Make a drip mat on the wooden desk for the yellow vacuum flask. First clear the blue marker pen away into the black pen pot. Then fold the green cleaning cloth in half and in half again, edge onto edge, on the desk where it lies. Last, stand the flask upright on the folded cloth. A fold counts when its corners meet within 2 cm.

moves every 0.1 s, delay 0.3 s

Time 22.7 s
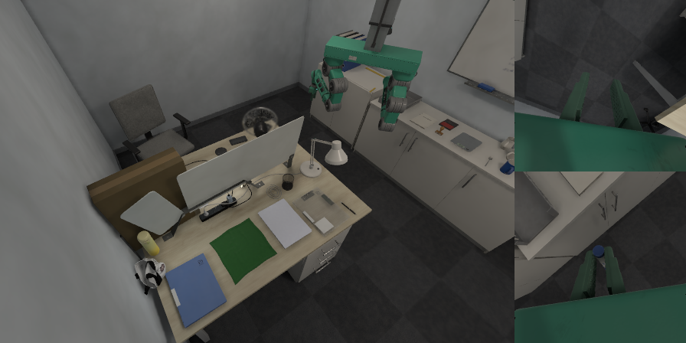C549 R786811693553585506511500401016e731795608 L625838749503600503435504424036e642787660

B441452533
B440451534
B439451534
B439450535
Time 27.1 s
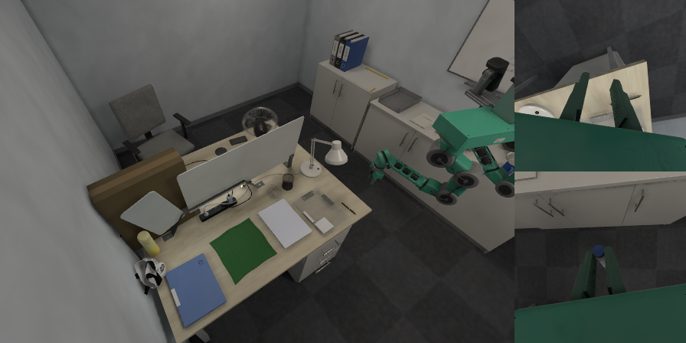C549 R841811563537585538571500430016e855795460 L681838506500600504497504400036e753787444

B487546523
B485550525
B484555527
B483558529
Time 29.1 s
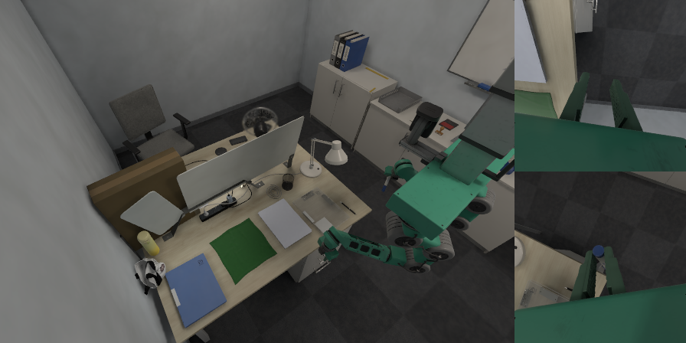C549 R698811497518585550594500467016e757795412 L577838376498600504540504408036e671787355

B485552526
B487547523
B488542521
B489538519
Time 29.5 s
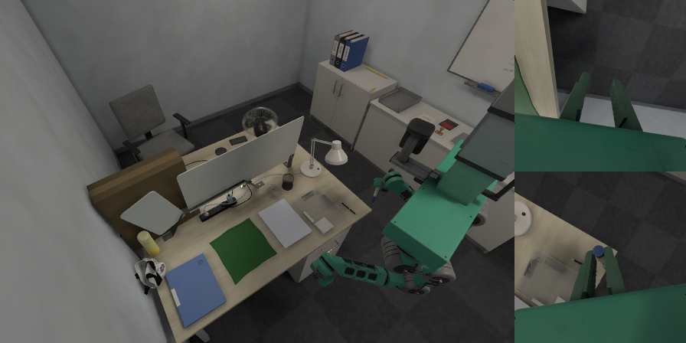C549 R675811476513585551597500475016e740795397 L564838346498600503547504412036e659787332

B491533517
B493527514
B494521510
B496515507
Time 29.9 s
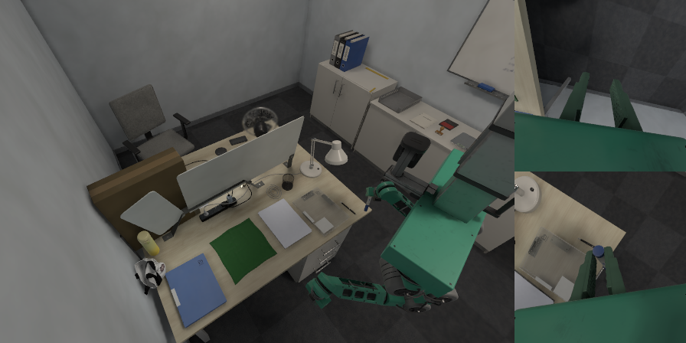C549 R659811461510585552598500481016e728795385 L557838325498600503553504415036e652787316

B498509504
hold
hold
hold
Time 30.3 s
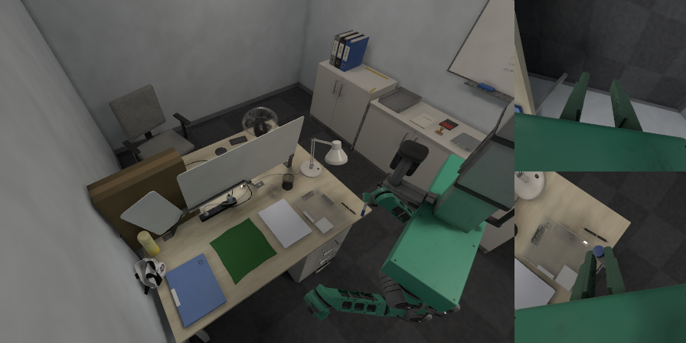C549 R652811453508585552599500484016e722795378 L553838314498600503555504417036e648787306

hold
hold
hold
hold
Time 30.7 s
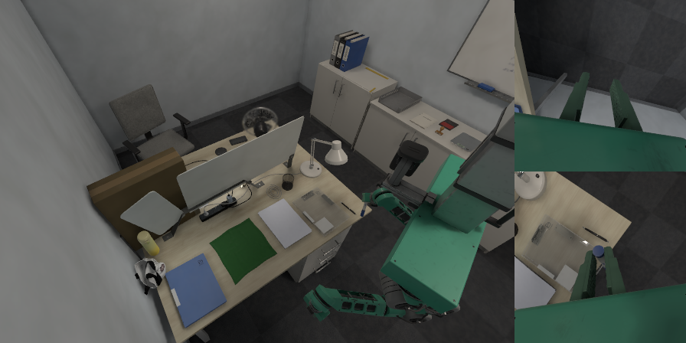C549 R652811454508585552599500484016e722795378 L554838314498600503555504417036e648787306

B503501500
B510502500
B520504501
B529506501
B538508501
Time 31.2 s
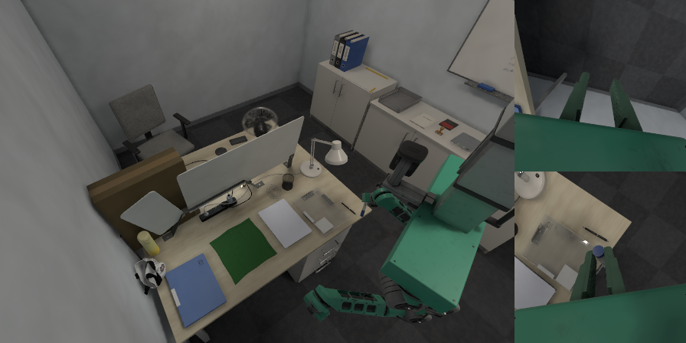C549 R651811454509585552599500484016e722795379 L553838314498600503555504417036e648787306

B546510501
B553512502
B559513502
B563514502
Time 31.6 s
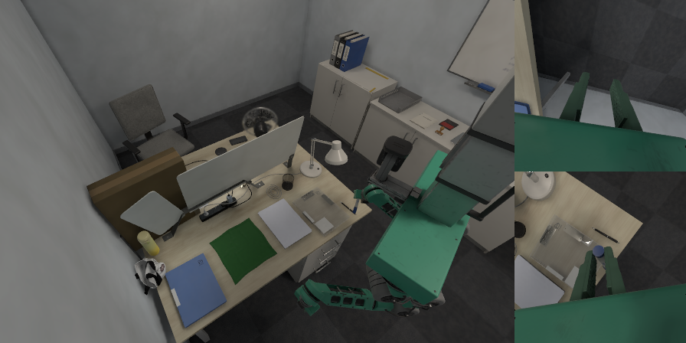C549 R637811462508585552599500484016e708795387 L539838322498600503555504417036e634787315

B567514502
B569515502
B569515502
B569515502
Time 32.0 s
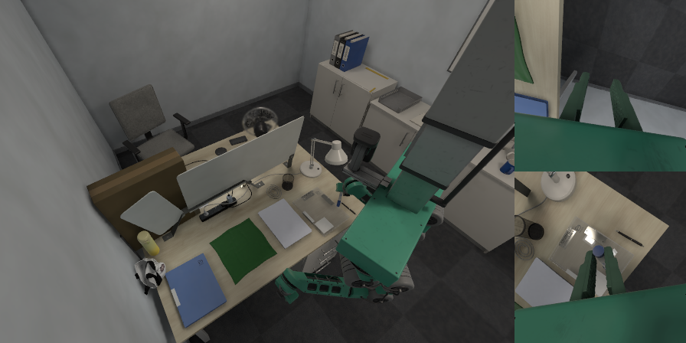C549 R617811474508585552599500485016e691795397 L519838334498600503556504417036e617787325

B567515502
B565514502
B560513502
B555512502
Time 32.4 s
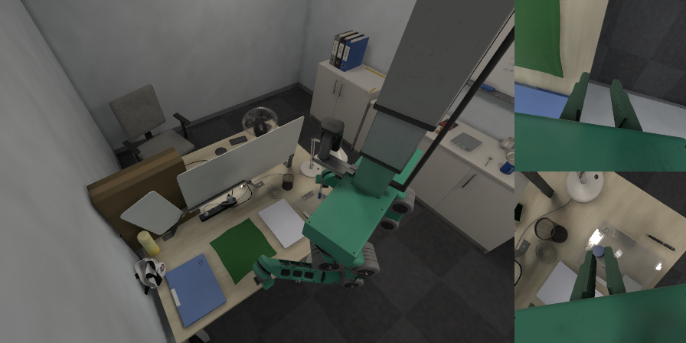C549 R590811489508585552599500485016e665795413 L493838348498600503556504417036e592787340

B548511501
B540509501
B532507501
B523505501
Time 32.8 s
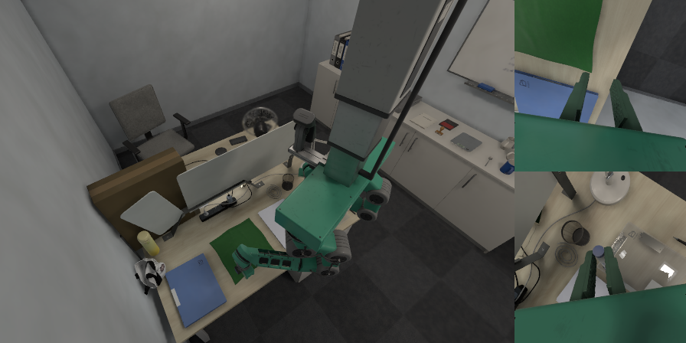C549 R565811503507585553599500486016e637795429 L469838362498600503557504418036e565787355

B514503500
hold
hold
hold
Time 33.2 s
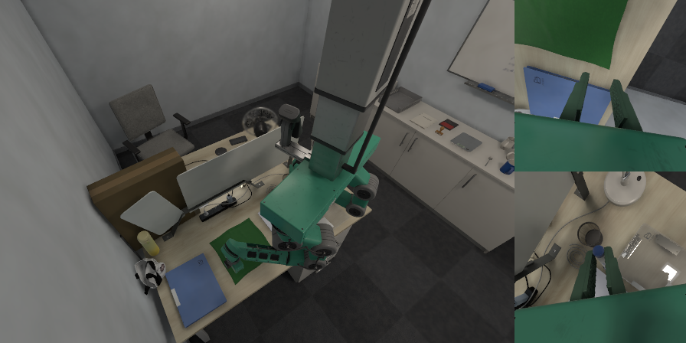C549 R556811508507585553599500486016e629795434 L460838367498600503557504418036e556787360

hold
hold
R498500507
R497501516
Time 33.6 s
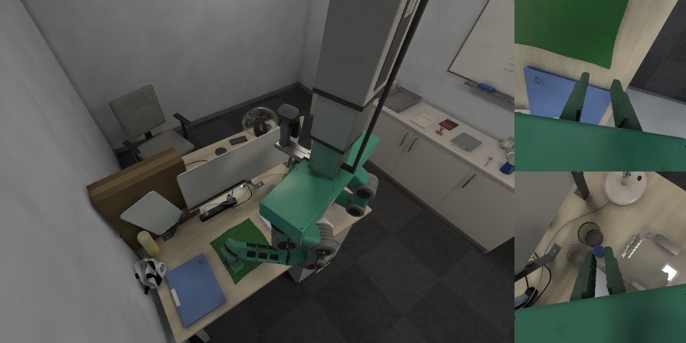C549 R556811508507585552599500486016e628795434 L460838367498600503557504418036e555787361

R493503529
R491503538
R489504545
R489504547
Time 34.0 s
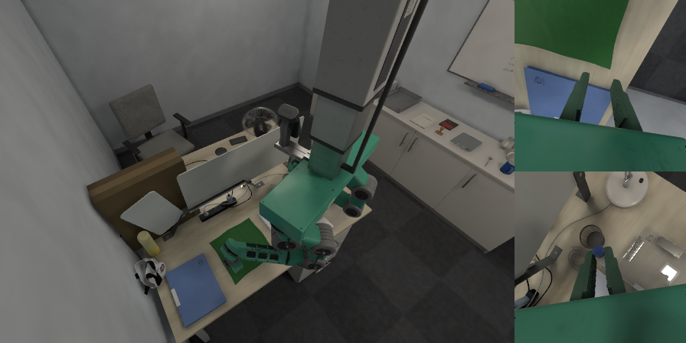C549 R555812513507585552599500486016e625796434 L460838367498600503557504418036e555787361

R490508542
R492514533
R495525519
R497534507
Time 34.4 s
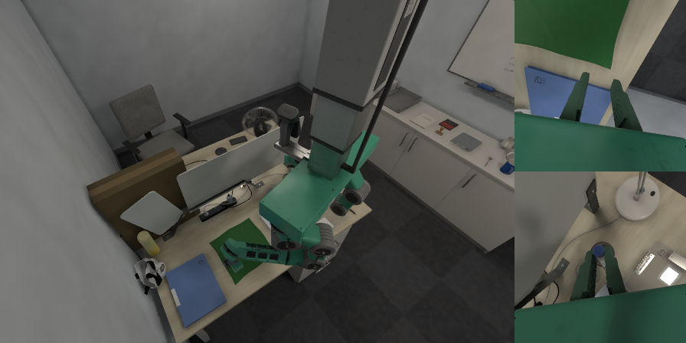C549 R550814533507585552599500486016e607802442 L460838367498600503557504418036e555787361

R498539497
R499540493500499500500
R499537492
R500533493
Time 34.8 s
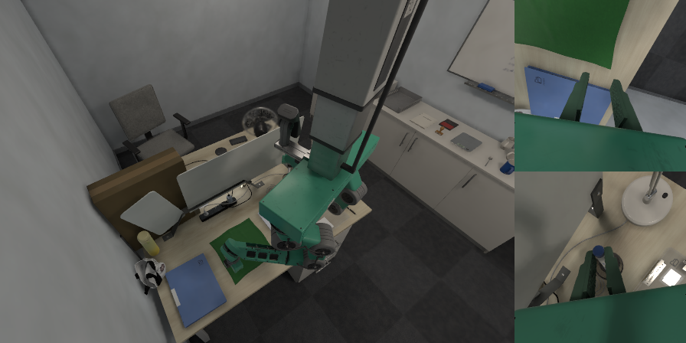C549 R549827538508585552599500486016e607804441 L460838367498600503557504418036e555787361

R500525495
R499519496
R499513498
R500508499
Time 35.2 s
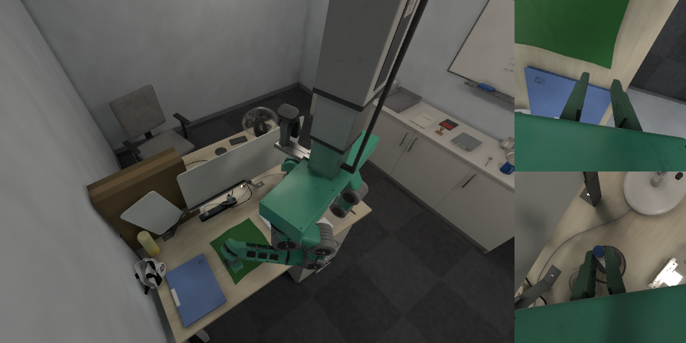C549 R548840535507585552599500487016e610804438 L460838367498600503557504418036e555787361

R500503500
hold
hold
R500500499500500500520
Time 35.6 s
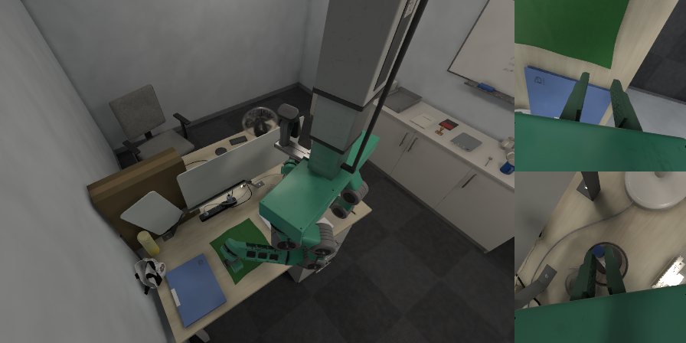C549 R548844535507585552599500487016e612804437 L460838367498600503557504418036e555787361

hold
R500499499
R500498499
hold
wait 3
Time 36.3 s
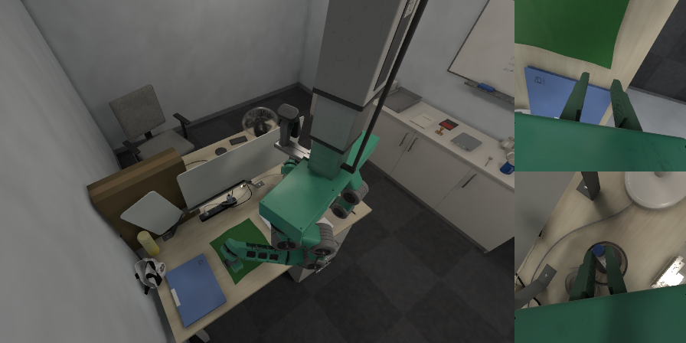C549 R548844534507585552599500487020e612804437 L460838367498600503557504418036e555787361

hold
hold
R499493495
R498485490
R496477480499502501500 L500501500e499504500
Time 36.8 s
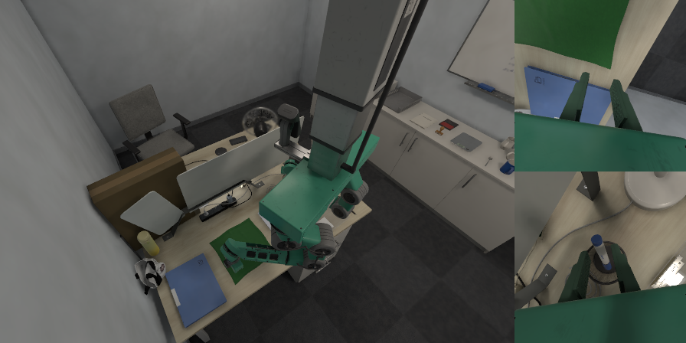C549 R548844534507585552599500487036e612804437 L460838367498600503557504418036e555787361

R494474470498504501500 Le499507500
R491478459496507502500
R488485450494509504500 L500500499
R486491445493511505500 L500501499e499505501
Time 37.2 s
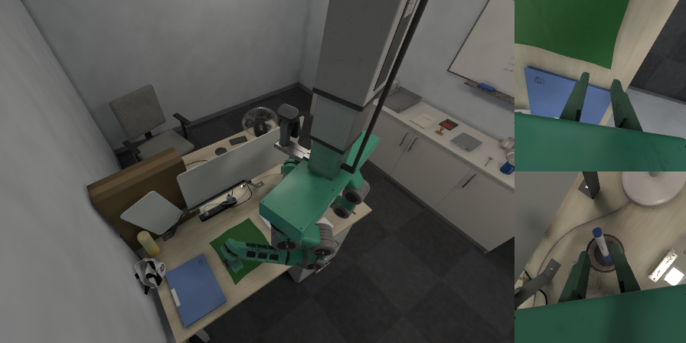C549 R547837528507585552599501485036e614803437 L460838367498600503557504418036e555788361

R485494443492512505500 Le499508501
R484496443491513505500 L499501500
R484496443491513505500
R484497443492513505500 L500502500e499506500
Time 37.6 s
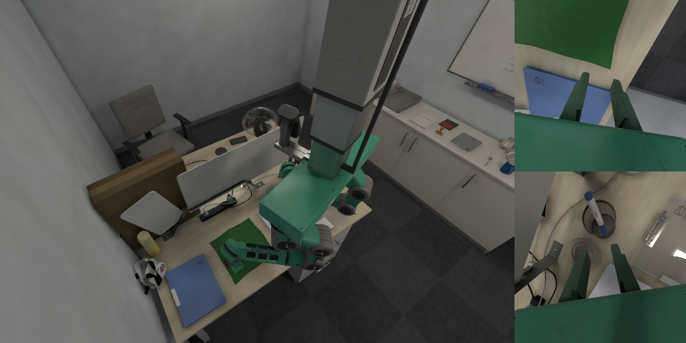C549 R542830508508589544596505472036e618800440 L460838367498600503557504418036e555790361

R484497442492513505500e498494508 Le499506500
R484501442492512504500 L500501500
R484504442492510504500
R485508442493510504500 L500501500e499506501
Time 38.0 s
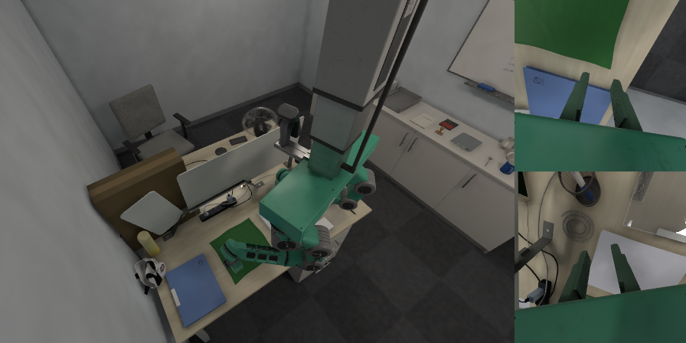C549 R535829484508594533588508454036e619796446 L460839367498600503557504418036e555792361

R485510442493510504500 L500501500e498507501
R484511442493509504500 L499501500e499506501
R484510442494509504500 Le499503501
R485511442494509504500
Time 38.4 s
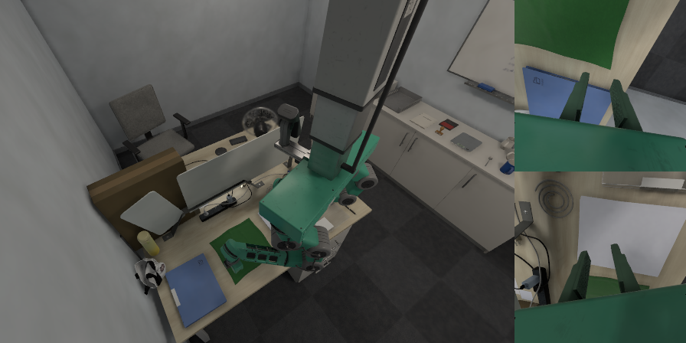C549 R528830461506597523580509441036e616793451 L460839367498600503557504418036e554793361

R484511442493509504500 L500501499
R484511442493509504500
R484510443494509504500
R485510445494509504500 L500501500
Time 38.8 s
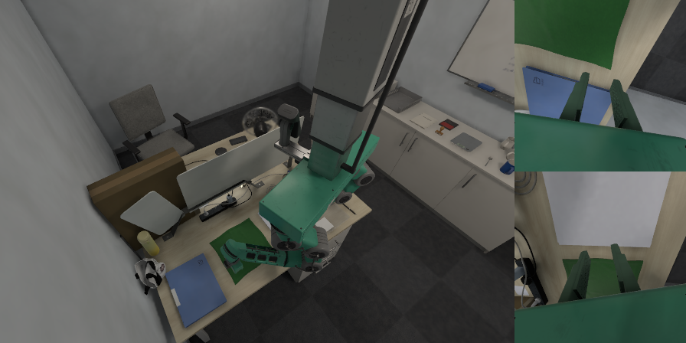C549 R521835437503599515571508430036e609792453 L460839367498600503557504418036e554795361

R486509449494508503500
R489507460495506503500 L500501500
R492504473496504502500
R496503487
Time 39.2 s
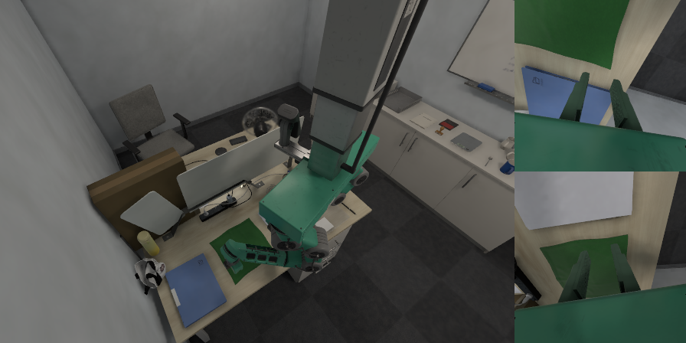C549 R514839412499600507561506421036e597793450 L460840366498600503557504418036e554795361

R499501496499501500500
R500500499
hold
R500501499 L500501500
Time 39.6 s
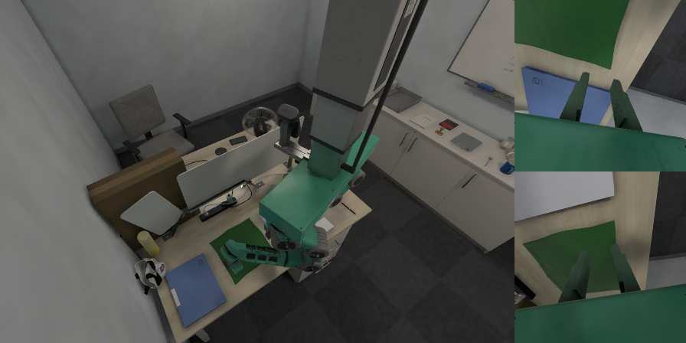C549 R512840405498600504557504418036e594793448 L460840366498600503557504418036e554795361

R500507499 L500506499
R501514498 L501514498
R503525495 L502526496
R504534493 L503535495501499500500
R505542492500500501500 L504541494
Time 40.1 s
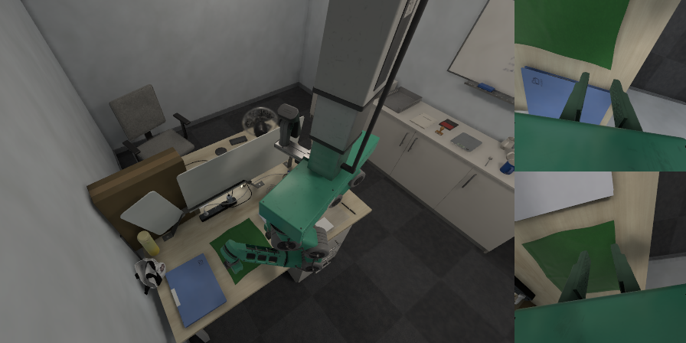C549 R512842404498600504557504418036e595794449 L460842366498600503557504418036e555796361

R504543492 L503542494
R503538493 L503539494
R502533495 L502533495
R501525497 L501525498
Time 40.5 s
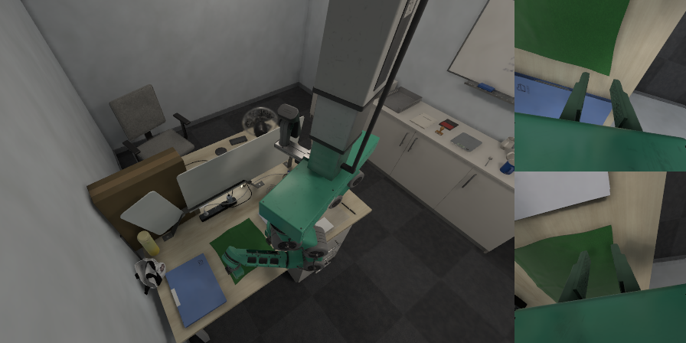C549 R513855402498600504557504418036e595796449 L461854364498600504558505418036e557797363

R501519499 L500519499
R500512499 L499512500
R500508500 L500507500
hold
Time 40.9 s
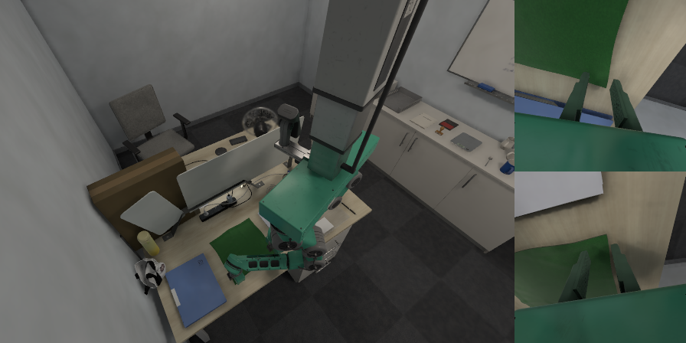C549 R514869400497600504557505418036e595799449 L462869362498600504558504418036e557798364

hold
L500500500
hold
hold
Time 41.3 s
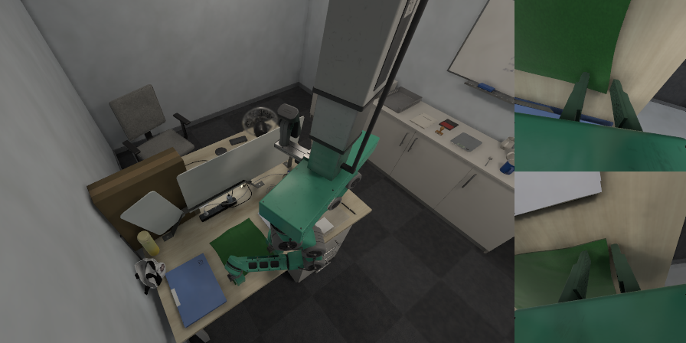C549 R514872400497600504557505418036e595800449 L462872362498600504558505418036e557798364

R500501500 L500501500
R500503500 L500503500
R500504500 L500503500
R500503500 L499503500
R500503500 L499503500
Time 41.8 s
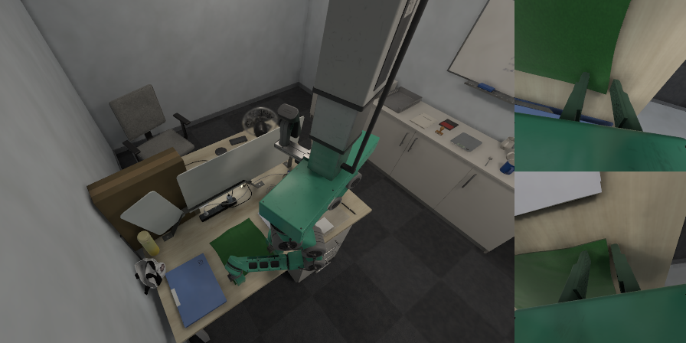C549 R514873400497600504557505418036e595800449 L462873362498600504558505418036e557798364

R500504500 L500504500
L500504500
R500503501
hold
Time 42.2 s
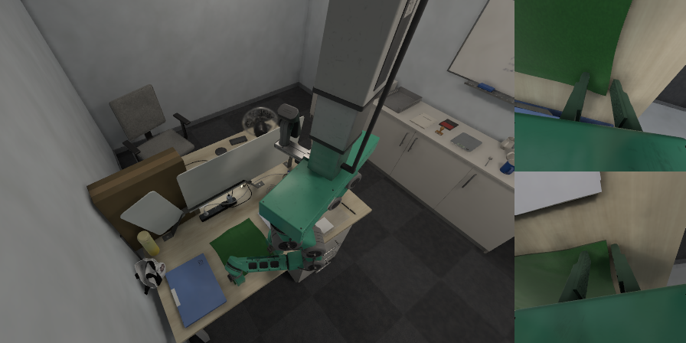C549 R514874400497600504557505418035e595800449 L462874362498600504558505418036e557798364

hold
R500503501499500500494 L500503501499500500494
R499503501499500500487 L500503501499500500490
R499504502 L499504502500500499490
R499504503500500499480 L499504503500500499490
R499504504 L499504503
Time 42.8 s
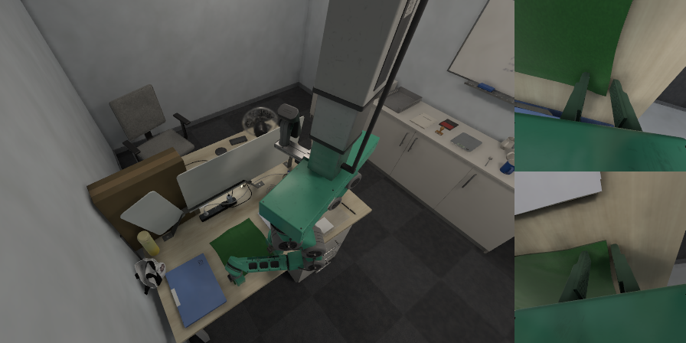C549 R514874400497600504557505418035e595800449 L461874363497600504557505418035e557798364

R499504504500500499490 L499504503499500500490
R500503503500500500494 L499504503499500500490
R499503504500500500493 L499504503500500499490
R499504504500500500495 L499504503500500499493
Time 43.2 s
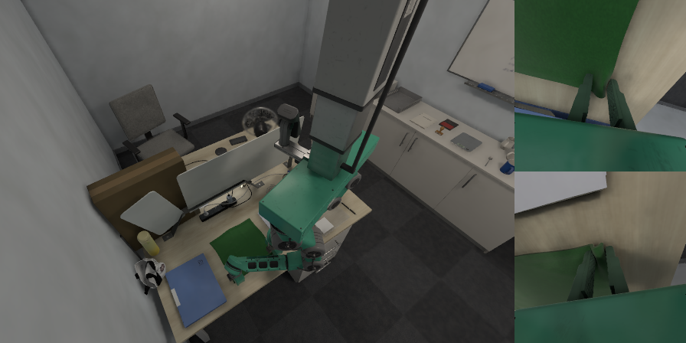C549 R513875401497600503557505418014e595800448 L460874364497600504557505418023e556799363

R499504504 L499504502500500500495
R500503504 L500503502
R500503504 L500503502
hold
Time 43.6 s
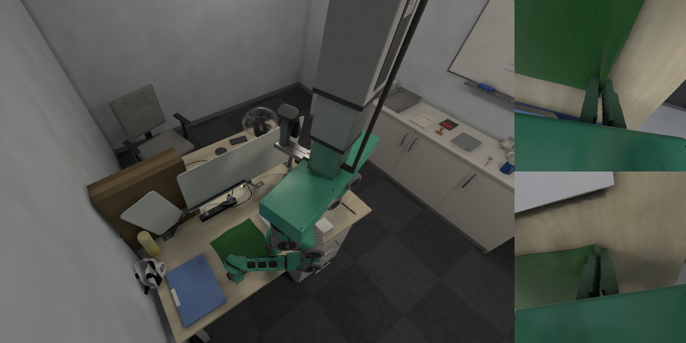C549 R512875402497600503557505418005e595800448 L460875365497600504557505418007e555799362

R501503503500500499490
L500503501500500499490
hold
R501503502501500500500
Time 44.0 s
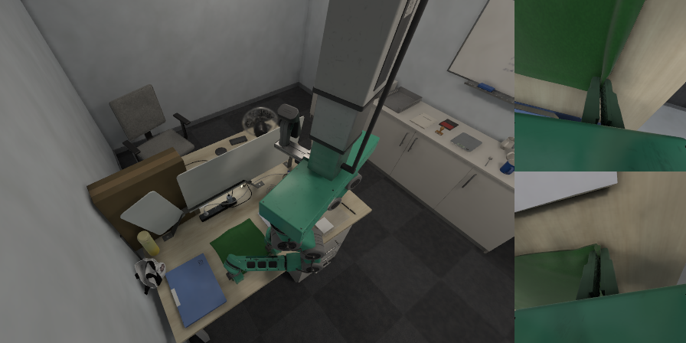C549 R512875402497600503557504418005e595800449 L459875365497600504557505418005e555799362

L501503501
hold
R501502502 L501502501
R500497504 L499497503
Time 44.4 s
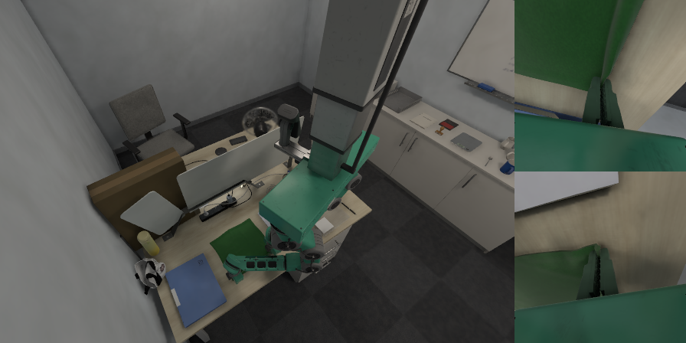C549 R512875402497600503557504418005e595800448 L459875365498600504557505418004e554800362

R498489507499500499500 L497489506499500500500
R493477512 L493477511498500499500
R487468516498500499500 L488468517498500498500
R482468523497500498500 L482467523497500497500
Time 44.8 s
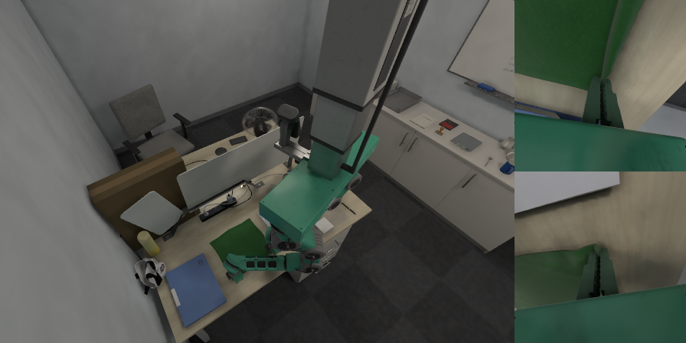C549 R512873404498600503557504418004e595800449 L459873367498600504558504418004e554800361

R478471530496500497500 L478471529496500497500
R475477534496500496500 L475477534496500497500
R473483536496500496500 L474482537496500496500
R473490537496500496500 L473489537495500496500
